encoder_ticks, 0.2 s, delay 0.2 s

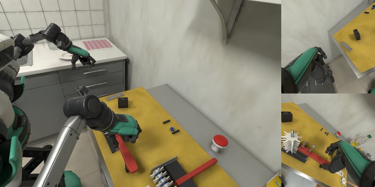R joints 141 83 -103 131 -95 83 -132, 427 -268 185, 0 0 -100, 100 1 0, 36, tips 15 21 125, 24 72 125, 6 72 126, -10 42 59, -22 41 52. L joints 127 74 -83 131 87 -90 57, 417 219 210, 0 0 -100, -100 0 0, 28, tips 16 -17 107, 16 -77 107, 6 -44 74, -10 -40 66, -22 -39 60. Torso joints 215. Base. Camera 299 -564 613, 42 69 -59, 87 -49 6
3654,2993,874,3540,970,2994,544,36,15,21,125,24,72,125,6,72,126,-10,42,59,-22,41,52,3492,2892,1102,3544,3034,1025,2698,28,16,-17,107,16,-77,107,6,-44,74,-10,-40,66,-22,-39,60,215,0,0,2048

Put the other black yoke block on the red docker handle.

3770,2910,874,3432,1072,3062,511,39,15,20,125,24,73,125,6,74,126,-10,41,64,-21,39,57,3492,2891,1102,3544,3035,1024,2698,28,16,-18,107,16,-76,108,6,-44,74,-10,-40,65,-21,-39,60,214,0,0,2048
